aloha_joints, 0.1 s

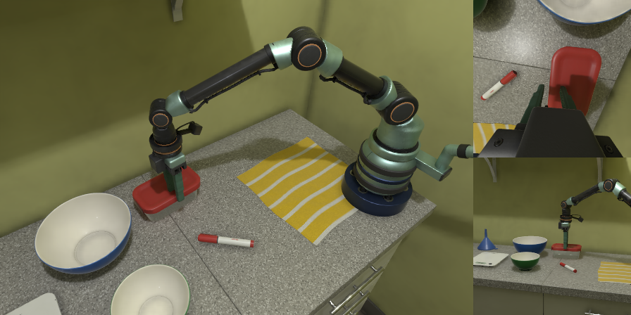R joints 28 53 64 62 -33, 475 -258 81, 0 0 -100, 8 -100 0, 32. Camera 670 271 685, -44 -60 -67, -81 59 0
[0.497, 0.925, 1.125, 1.089, -0.576, 0.40]

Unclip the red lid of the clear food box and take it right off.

[0.497, 0.927, 1.132, 1.078, -0.576, 0.40]
